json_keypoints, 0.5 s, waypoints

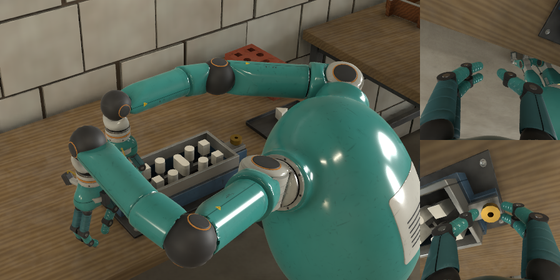R 465 213 945, 0 0 -100, 63 78 0, 39, tips 0 -29 145, 12 27 146, -12 27 146. L 347 459 1029, -1 0 -100, -15 -99 0, 24, tips 0 21 146, 12 -20 146, -12 -20 147. Base. Camera -391 1312 2059, 39 -72 -58, -87 -49 2
{"right": {"points": [465.6, 213.2, 1065.0, 446.8, 190.1, 945.1, 483.6, 235.8, 944.9], "thumb": [0.0, -28.5, 145.3], "index": [11.5, 27.3, 146.3], "middle": [-11.5, 27.1, 146.5]}, "left": {"points": [347.6, 459.4, 1149.0, 343.4, 437.5, 1029.1, 350.1, 480.8, 1028.9], "thumb": [0.0, 20.9, 145.7], "index": [11.5, -19.9, 146.4], "middle": [-11.5, -19.9, 146.5]}, "base": [0.0, 0.0, 0.000]}

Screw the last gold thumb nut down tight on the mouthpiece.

{"right": {"points": [465.9, 213.0, 1065.2, 451.0, 194.8, 945.3, 480.0, 230.7, 945.1], "thumb": [0.0, -21.2, 145.3], "index": [11.5, 21.7, 146.3], "middle": [-11.5, 20.1, 146.5]}, "left": {"points": [347.4, 459.2, 1149.1, 343.2, 437.4, 1029.1, 349.9, 480.6, 1029.0], "thumb": [0.0, 20.6, 144.9], "index": [11.5, -20.7, 145.8], "middle": [-11.5, -20.8, 145.9]}}
